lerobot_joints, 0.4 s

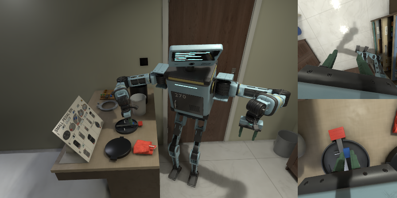R joints 94 66 -76 108 -85 89 96, 430 -327 945, -12 17 -98, 81 58 0, 18. L joints 115 92 -84 123 96 -99 31, 341 450 1041, 0 -1 -100, -1 -100 1, 60. Torso joints 455. Base. Camera 1295 359 1773, -75 -44 -50, -49 87 -5
{"right_j1.pos": 93.7, "right_j2.pos": 65.6, "right_j3.pos": -76.5, "right_j4.pos": 108.0, "right_j5.pos": -85.3, "right_j6.pos": 89.2, "right_j7.pos": 96.0, "right_grip.pos": 16, "left_j1.pos": 115.2, "left_j2.pos": 91.6, "left_j3.pos": -83.5, "left_j4.pos": 122.9, "left_j5.pos": 96.3, "left_j6.pos": -99.1, "left_j7.pos": 31.2, "left_grip.pos": 54, "t1.pos": 454.6, "forward.pos": 0.0, "left.pos": 0.0, "turn_left.pos": 0.0}

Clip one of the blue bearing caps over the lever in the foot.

{"right_j1.pos": 93.0, "right_j2.pos": 65.7, "right_j3.pos": -76.6, "right_j4.pos": 107.9, "right_j5.pos": -85.9, "right_j6.pos": 88.4, "right_j7.pos": 95.7, "right_grip.pos": 0, "left_j1.pos": 115.2, "left_j2.pos": 91.6, "left_j3.pos": -83.5, "left_j4.pos": 122.9, "left_j5.pos": 96.3, "left_j6.pos": -99.1, "left_j7.pos": 31.1, "left_grip.pos": 54, "t1.pos": 454.6, "forward.pos": 0.1, "left.pos": 0.0, "turn_left.pos": 0.0}
